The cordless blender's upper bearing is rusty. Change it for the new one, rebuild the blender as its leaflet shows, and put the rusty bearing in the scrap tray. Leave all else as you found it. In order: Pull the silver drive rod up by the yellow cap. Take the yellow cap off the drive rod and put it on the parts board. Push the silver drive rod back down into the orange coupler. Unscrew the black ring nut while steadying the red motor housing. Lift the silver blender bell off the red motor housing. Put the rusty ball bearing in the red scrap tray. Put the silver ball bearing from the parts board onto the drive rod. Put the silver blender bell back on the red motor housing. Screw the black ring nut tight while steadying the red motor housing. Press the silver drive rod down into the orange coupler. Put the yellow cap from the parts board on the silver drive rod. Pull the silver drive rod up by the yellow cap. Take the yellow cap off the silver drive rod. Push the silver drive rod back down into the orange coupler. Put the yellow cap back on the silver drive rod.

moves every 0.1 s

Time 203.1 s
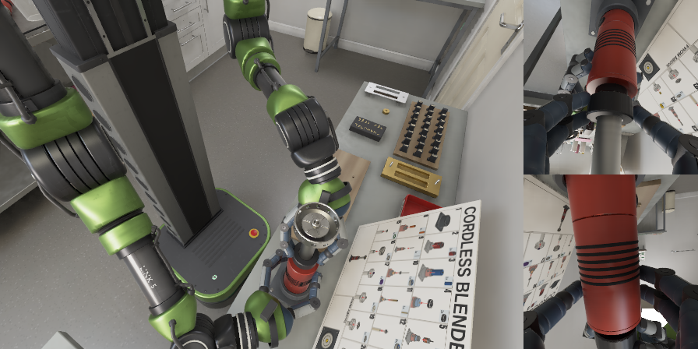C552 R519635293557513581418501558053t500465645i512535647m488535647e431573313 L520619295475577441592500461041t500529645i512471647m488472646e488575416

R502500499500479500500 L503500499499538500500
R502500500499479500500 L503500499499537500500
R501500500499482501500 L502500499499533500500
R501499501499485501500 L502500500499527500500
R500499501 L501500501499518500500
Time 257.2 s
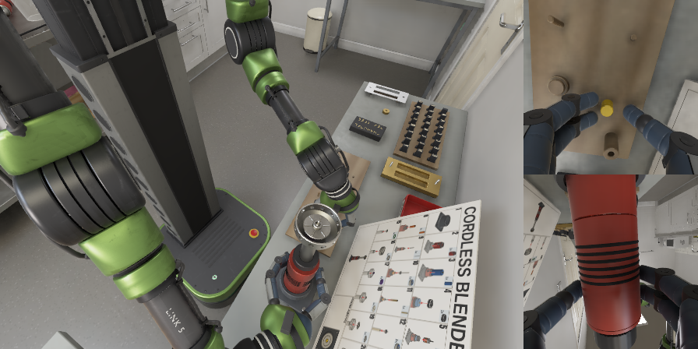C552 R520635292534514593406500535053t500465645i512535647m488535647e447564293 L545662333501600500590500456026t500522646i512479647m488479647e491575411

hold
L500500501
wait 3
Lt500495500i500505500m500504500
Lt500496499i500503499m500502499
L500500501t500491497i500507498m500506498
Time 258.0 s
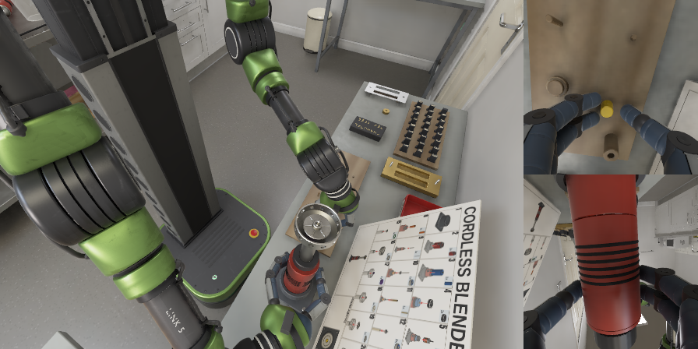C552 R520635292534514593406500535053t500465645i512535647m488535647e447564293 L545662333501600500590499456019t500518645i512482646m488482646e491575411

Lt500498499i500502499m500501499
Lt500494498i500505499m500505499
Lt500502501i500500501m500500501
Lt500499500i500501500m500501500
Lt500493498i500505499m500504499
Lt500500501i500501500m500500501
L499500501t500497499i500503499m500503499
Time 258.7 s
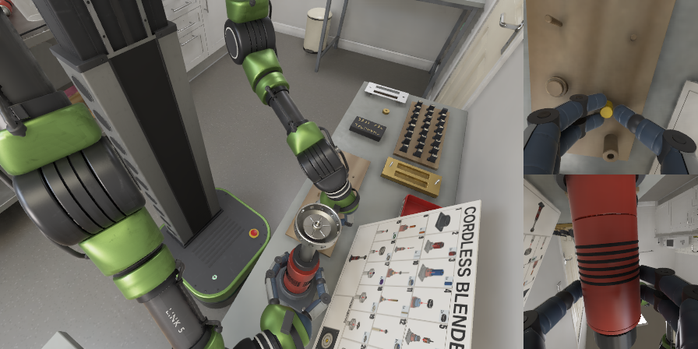C552 R520635292534514593406500535053t500465645i512535647m488535647e447564293 L545662333501600500590499456007t500511643i512488645m488486645e491575411

Lt500506502i500497501m500498501
hold
hold
L500500501m500499501
Rm500484496
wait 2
Lt500496500i500504500m500505500
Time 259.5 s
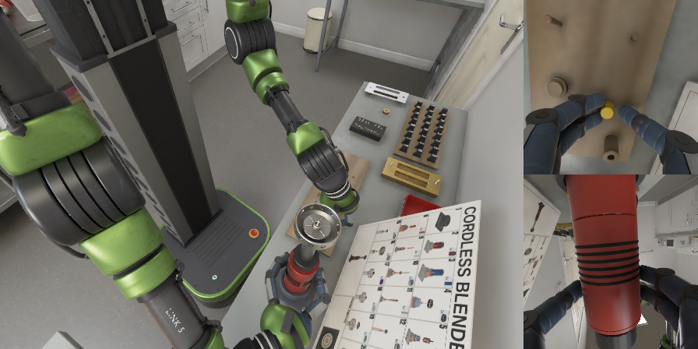C552 R520635292534514593406500535053t500465645i512535647m488535646e447564293 L545663333501600500590499456015t500517645i512485646m488484647e491575411

hold
Lt500495500i500504500m500505500
Lt500499500i500501500m500501500
Lt500496498i500503499m500504498
hold
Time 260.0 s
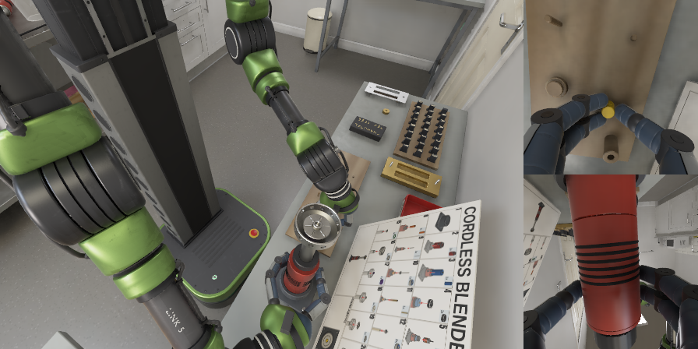C552 R520635292534514593406500535053t500465645i512535647m488535646e447564294 L545663333501600500590499456006t500512645i512489646m488489647e491575411

hold
Lm500503499
Lt500498500
hold
hold
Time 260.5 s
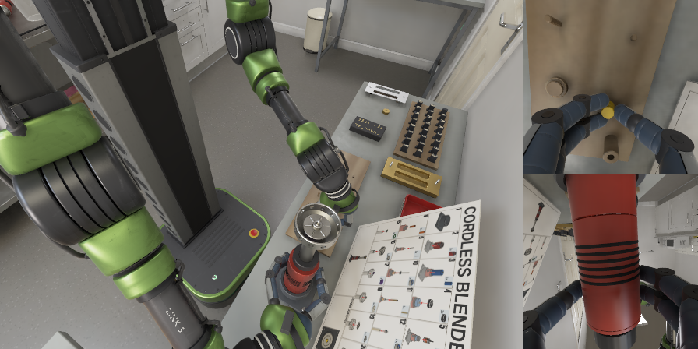C552 R520635292534514593406500535053t500465645i512535647m488535646e447564294 L545663333501600500590499456005t500512645i512490646m488490646e491575411

L499493501
L499485501
L499473501
L499462501
L499450500
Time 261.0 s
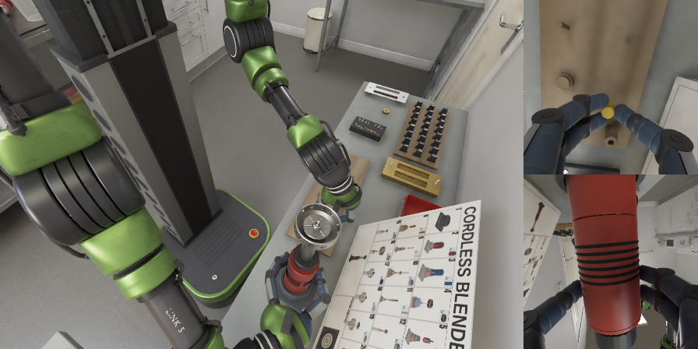C552 R520635292534514593406500535053t500465645i512535647m488535646e447564294 L545656333501600500590499456005t500512645i512490646m488490646e489575413

L497441498500501501500
L495433494501503502500
L493429491501505503500
L491426488502506503500
L490425487502506503500
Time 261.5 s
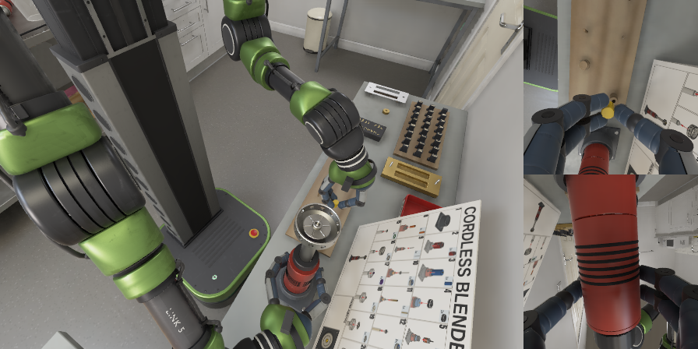C552 R520635292534514593406500535053t500465645i512535647m488535646e447564293 L544630330499600501588501453005t500512645i512490646m488490646e489575415

L490425487502506503500
L491426487502507504500
L491426487503507504500
L491425486503507504500
L490426485502506503500
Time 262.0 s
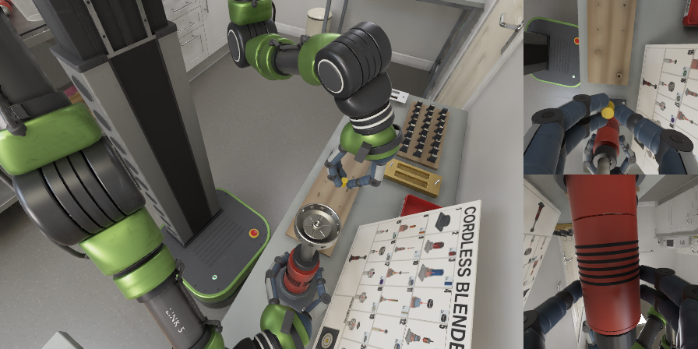C552 R520635292534514593406500535053t500465645i512535647m488535646e447564293 L540600325495600504583506445005t500512645i512490646m488490646e493574405

L489428482502506503500
L484435476502505503500
L479443469502505503500t500497499m500502500
L473456461
L469467456
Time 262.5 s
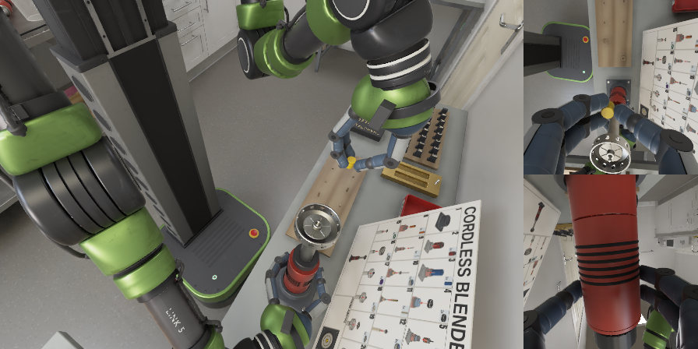C552 R520635292534514593406500535053t500465645i512535647m488535646e447564294 L534576314492599506579511439004t500511645i512490646m488490647e500570386

L466478452
L466486452
L470491458
L477494467
L485496480
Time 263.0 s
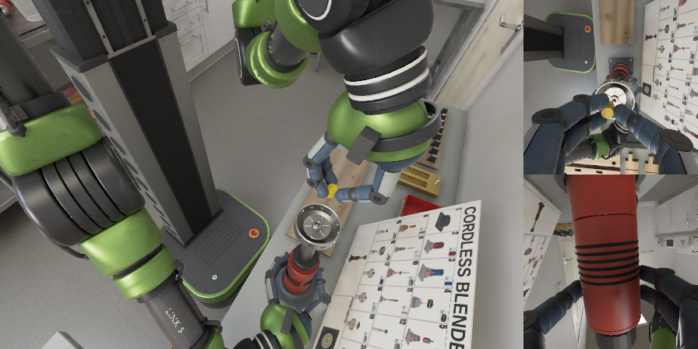C552 R520635292534514593406500535053t500465645i512535647m488535646e447564294 L522569296491599507578511439004t500511645i512490646m488490647e499563370

hold
hold
hold
L500500501
hold
L500504501
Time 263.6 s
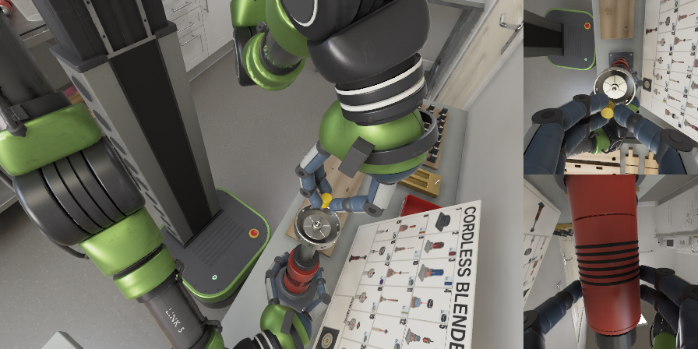C552 R520635292534514593406500535053t500465645i512535647m488535646e446564294 L520569293491599507578511439004t500511645i512490646m488490647e498563368

L501512502499500499500
L501520502498500498500
L501525502
L500525502498501498500
L500523502
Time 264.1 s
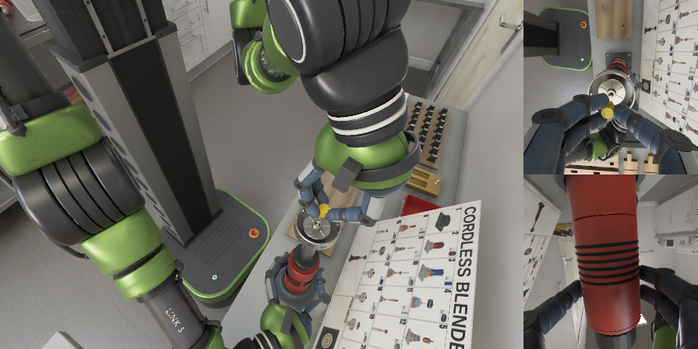C552 R520635292534514593406500535053t500465645i512535647m488535646e446564294 L520576293493600505579509439004t500511645i512490646m488490647e497565372

L500516502
hold
L500503502
L500501502
hold
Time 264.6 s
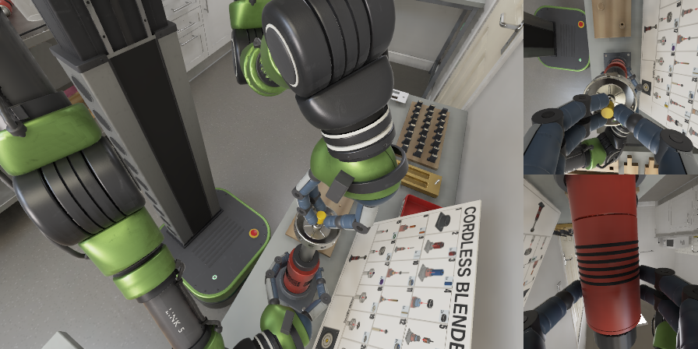C552 R520635292534514593406500535053t500465645i512535647m488535646e447564294 L520581293494600505578508438004t500511645i512490646m488490647e496566375

hold
hold
L500500501i500502499m500504498
L500502501
L500503501
L500503501
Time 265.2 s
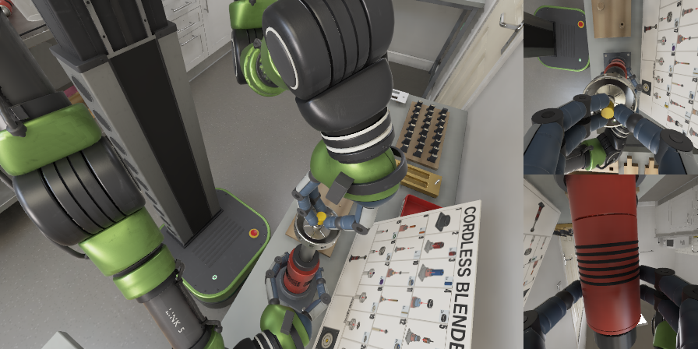C552 R520635292534514593406500535053t500465645i512535647m488535646e447564294 L520581293494600505578508438004t500511645i512490646m488490646e496566375

L499503501
L499504502
L499504502
L500504502
hold
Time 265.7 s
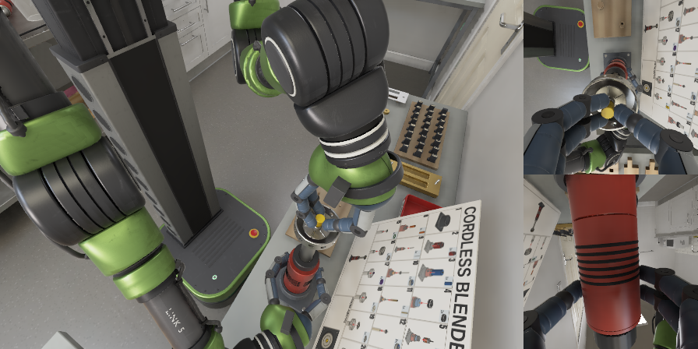C552 R520635292534514593406500535053t500465645i512535647m488535646e447564294 L520583293494600505578508438004t500511645i512490646m488490646e496567376

hold
hold
Li500502500m500502500
hold
Lt500499500i500501500m500501500
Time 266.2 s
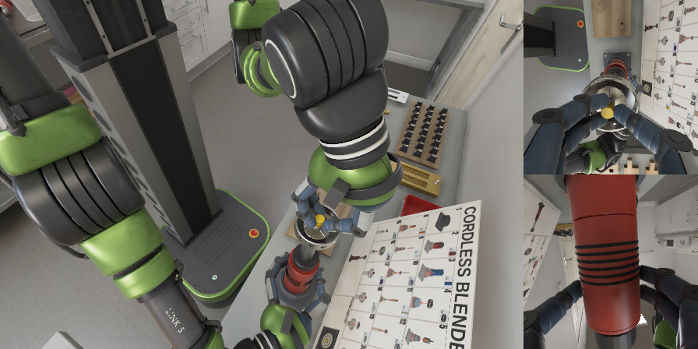C552 R520635292534514593406500535053t500465645i512535647m488535646e447564294 L520583293494600505578508438004t500511645i512490646m488490647e496567376

Lt500501500i500500499m500501499
Lt500502500i500499499m500499499
Lt500503500i500497500m500497500
Lt500504500i500495500m500496500
Lt500504500m500496500
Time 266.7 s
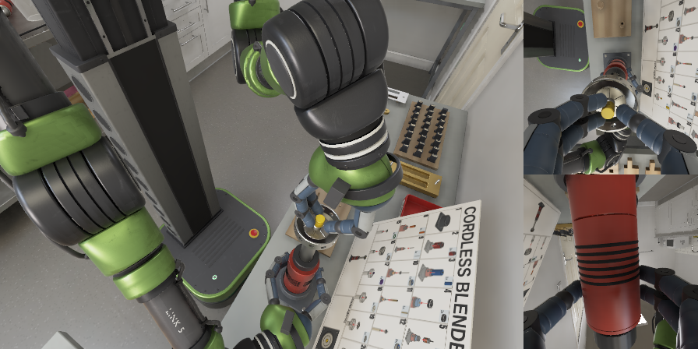C552 R520635292534514593406500535053t500465645i512535647m488535646e447564294 L520583293494600505578508438011t500515645i512487646m488487646e496567376

Li500497500m500496500
Lt500502500i500498501
Li500498501
Lt500501500m500499500
L500497501m500499500
L499492501
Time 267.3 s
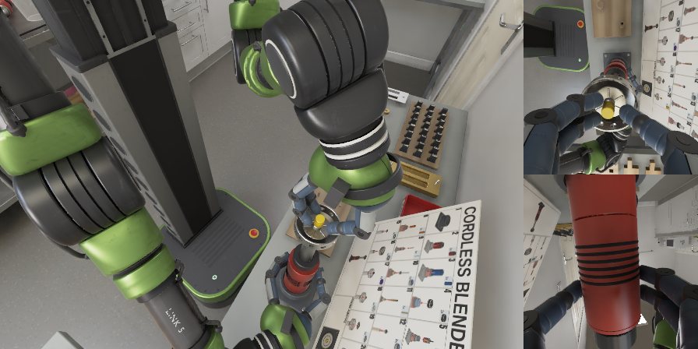C552 R520635292534514593406500535053t500465645i512535647m488535646e447564294 L520583293494600505578508438017t500518645i512484646m488483646e496567376

L499487502499500499500
L498484503498500497500
L498484504496500495500
L497484504496500494500
L498487504496500495500
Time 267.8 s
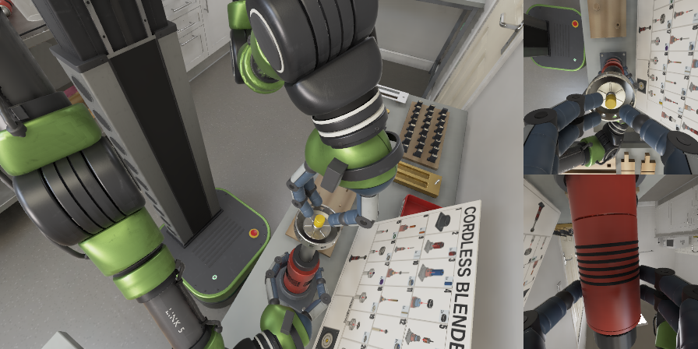C552 R520635292534514593406500535053t500465645i512535647m488535646e447564294 L520577294499600501578502438017t500518645i512484646m488483646e495567376

hold
hold
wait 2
L499499501t500501501i500499501m500499501
Lt500513503i500486503m500487503
Lt500538503i500461503m500461503
